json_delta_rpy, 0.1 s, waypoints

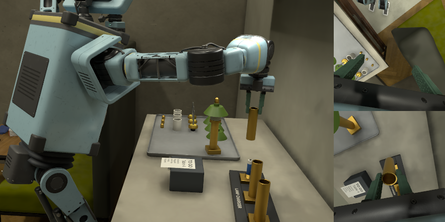R 447 -521 1068, 0 1 -100, 63 -77 0, 31. L 353 249 1213, 0 0 -100, 0 100 0, 110. Base. Camera -516 -1195 1382, 62 73 -28, 77 -64 4

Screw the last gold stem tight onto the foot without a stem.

{"right": {"position": {"x": -51.6, "y": -42.4, "z": -4.5}, "rotation": {"roll": 0.0, "pitch": 0.1, "yaw": 3.8}, "grip": 0.22}, "left": {"position": {"x": 0.2, "y": 0.2, "z": -0.3}}}
